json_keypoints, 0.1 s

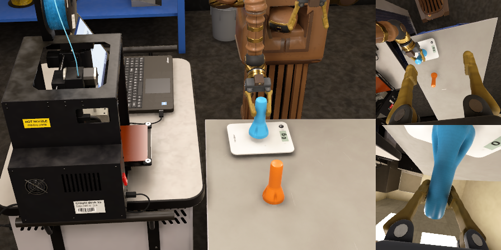R 528 -151 84, 91 0 -42, 0 100 0, 32. L 431 -1 354, 0 0 -100, 0 100 0, 100. Camera 2094 -467 1260, -79 3 -61, 5 100 -1
{"right": {"points": [418.7, -151.0, 134.4, 527.5, -177.6, 84.0, 527.6, -125.4, 83.7]}, "left": {"points": [431.2, -1.1, 474.2, 431.1, 59.3, 354.4, 431.0, -60.7, 354.0]}}

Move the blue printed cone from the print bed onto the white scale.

{"right": {"points": [418.4, -151.0, 126.8, 527.1, -175.7, 76.3, 527.2, -127.2, 76.1]}, "left": {"points": [430.8, -1.1, 474.2, 430.8, 59.2, 354.4, 430.7, -60.8, 354.0]}}
